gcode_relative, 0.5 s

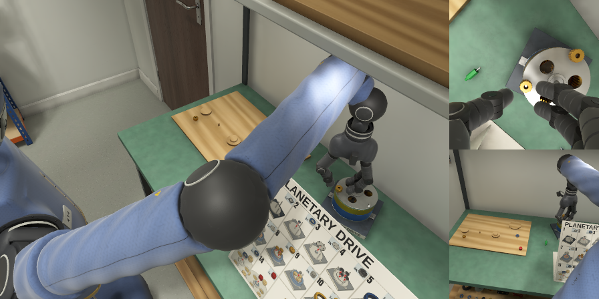R 840 -392 130, 0 0 -100, 73 -68 0, 28, tips 0 -26 177, 15 25 178, -15 25 178. Base. Camera 293 -747 844, 34 62 -71, 87 -49 -2

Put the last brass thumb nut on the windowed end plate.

G91 G1 X-9.3 Y31.3 Z11.2 A0.2 B0.1 C7.1 S21.8
M100 (thumb) 0.0 0.5 0.0
M100 (index) 0.0 -1.8 0.9
M100 (middle) 0.0 -0.8 0.5
